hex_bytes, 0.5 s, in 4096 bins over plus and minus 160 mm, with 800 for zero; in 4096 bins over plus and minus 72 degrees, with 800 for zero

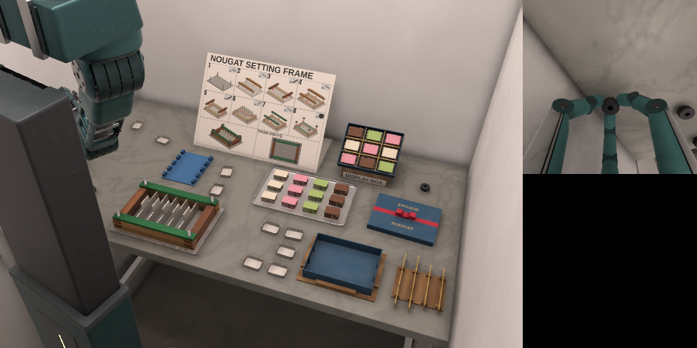R -568 962 1293, -7 100 3, 16 4 -99, 23, tips 0 -19 152, 18 10 151, -17 10 152. Base. Camera 1012, 0 63 78, 100 0 0

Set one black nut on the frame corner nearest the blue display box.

BAB8AC6927DE8278A0F13800800800800800800800800800800800800
